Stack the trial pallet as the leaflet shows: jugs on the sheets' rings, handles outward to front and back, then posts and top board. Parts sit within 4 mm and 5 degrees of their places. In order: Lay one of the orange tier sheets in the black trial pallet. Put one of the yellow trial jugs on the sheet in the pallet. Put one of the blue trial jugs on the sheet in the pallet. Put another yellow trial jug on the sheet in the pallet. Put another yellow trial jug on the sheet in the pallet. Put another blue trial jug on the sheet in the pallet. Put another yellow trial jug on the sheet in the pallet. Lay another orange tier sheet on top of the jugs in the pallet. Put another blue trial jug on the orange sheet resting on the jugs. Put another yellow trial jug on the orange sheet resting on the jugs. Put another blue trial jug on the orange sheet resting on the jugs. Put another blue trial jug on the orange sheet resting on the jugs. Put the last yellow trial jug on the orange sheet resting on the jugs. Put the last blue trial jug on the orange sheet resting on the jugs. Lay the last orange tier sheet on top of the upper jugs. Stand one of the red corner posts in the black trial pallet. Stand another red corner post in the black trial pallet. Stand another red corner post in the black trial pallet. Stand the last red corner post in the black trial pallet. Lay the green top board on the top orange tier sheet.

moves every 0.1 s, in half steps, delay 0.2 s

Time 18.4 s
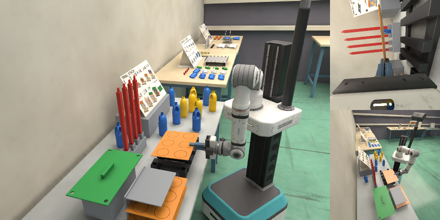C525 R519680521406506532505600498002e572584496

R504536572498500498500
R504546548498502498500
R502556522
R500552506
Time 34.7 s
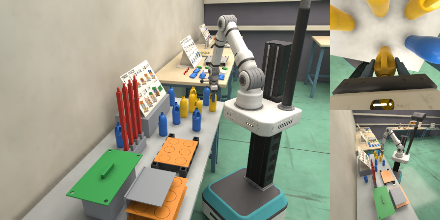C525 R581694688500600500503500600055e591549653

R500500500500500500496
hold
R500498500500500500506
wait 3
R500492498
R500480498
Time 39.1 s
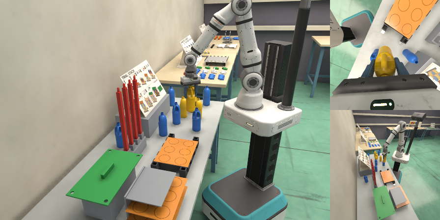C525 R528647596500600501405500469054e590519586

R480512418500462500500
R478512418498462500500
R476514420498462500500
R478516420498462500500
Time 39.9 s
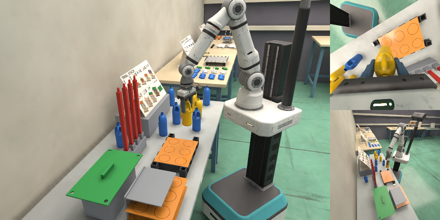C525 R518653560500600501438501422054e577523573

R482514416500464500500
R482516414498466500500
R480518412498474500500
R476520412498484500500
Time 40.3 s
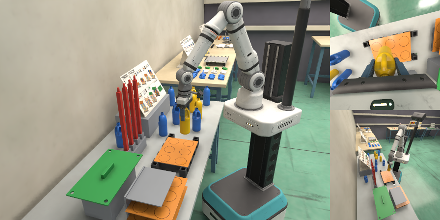C525 R514656542500600501460501408054e571527565

R474534416
R476552424
R482566442
R486570460
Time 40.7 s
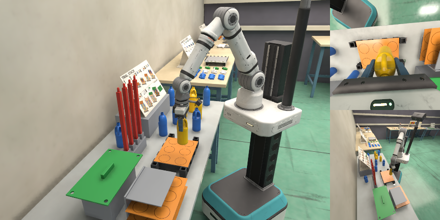C525 R509663525500600500467500406054e563534554

R490564478
R494554488
R498536494
R500522498
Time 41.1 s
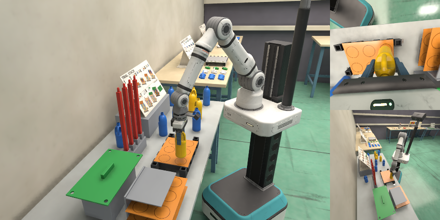C525 R507675519500600500467500406054e556541548

R500510500
hold
hold
hold
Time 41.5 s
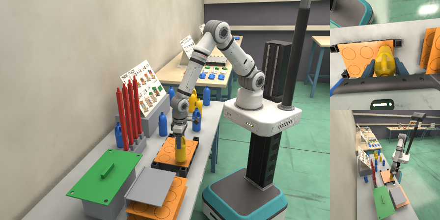C525 R507679518500600500467500406054e553544546

R500502500
R500506500
R500508500
R500510502
R500508502
R500506500500498500519
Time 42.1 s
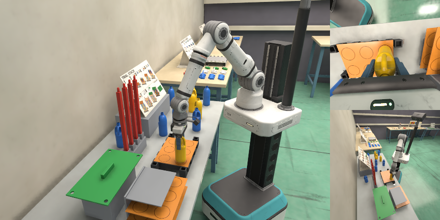C525 R507680518500600500467500406054e552545545

hold
R500502500
hold
hold
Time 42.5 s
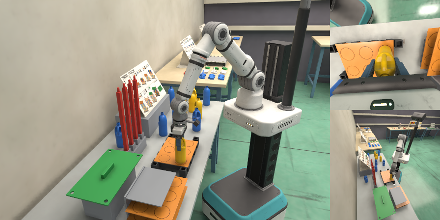C525 R507682518500600500468500405055e551546545

hold
hold
hold
R500488500
R502476500
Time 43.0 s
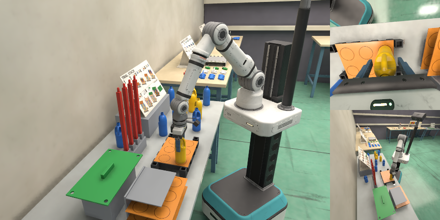C525 R507682518500600500468500405073e551546545

R502458500
R502442502
R502422502
R504412508500502500500
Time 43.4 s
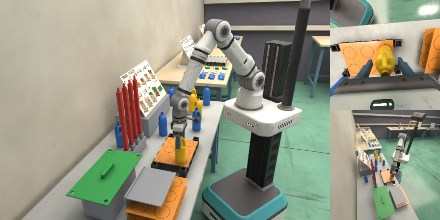C525 R507676518500600500468500405073e554543546

R510424530502510500500
R518446554502520500507
R520468572500530500500
R520482582500536500500
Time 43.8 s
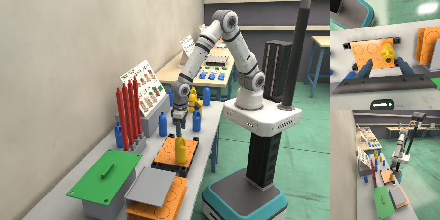C525 R509659524500600500461500408073e565532555

R518494586500538500500
R516500588500536500500
R514500588500536500500
R514500588502538500500
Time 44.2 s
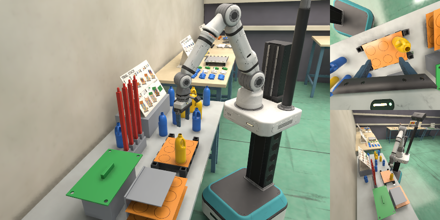C525 R513657539499600500441500419080e569528562

R514500588502538500500
R516502588500538500500
R514500590500538500500
R516502590502538498500
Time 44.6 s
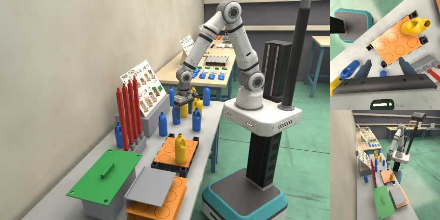C525 R516657558499600500422499438080e571526571

R524506586502536500500
R532512582502536500500
R542514580500538500500
R544514578500538500500
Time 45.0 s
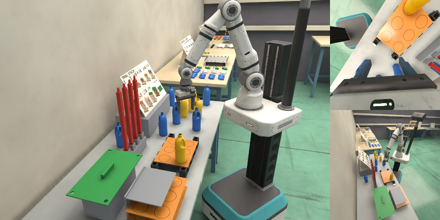C525 R520658576500600500408500461080e574524579

R546514578502538500500
R546514576502538500500
R542514574502536500500
R540516574502536500500
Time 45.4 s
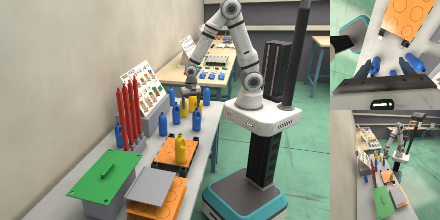C525 R530661594500600500400499491080e577523587

R536522572502536498500
R532528570500534498500
R524528560500528500500
R518526548502520500500
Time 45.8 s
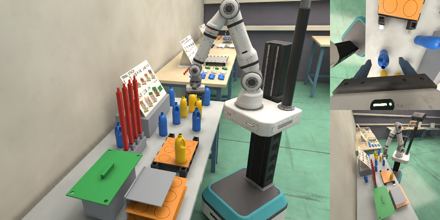C525 R538666609500600500401500517080e576524595

R510522532
R504516522
R500508512500500500500
hold
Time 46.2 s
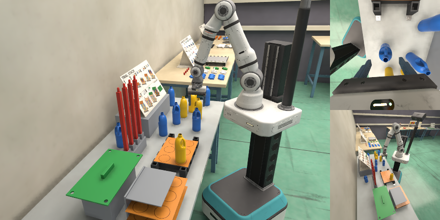C525 R541670616500600500403500525080e574526600

R500500500
hold
hold
R500504500500504500500
R500510500500508500500
